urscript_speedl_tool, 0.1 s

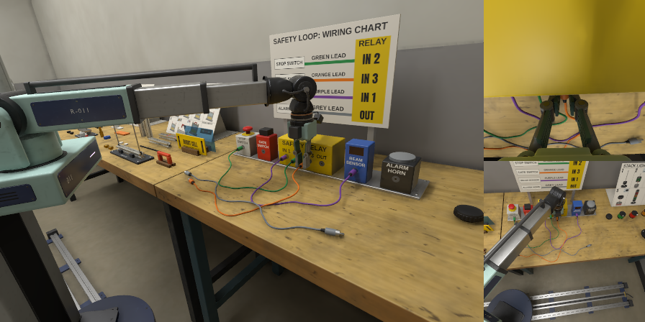R 158 328 770, 0 100 0, 73 0 -69, 13. Base. Camera 381, -4 37 93, 99 10 0

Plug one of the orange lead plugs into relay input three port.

speedl(in_tool([0.034, 0.001, 0.000, 0.00, 0.00, 0.00]), a=5)
rq_move(255)
set_base([0.000, 0.000, 0.00])
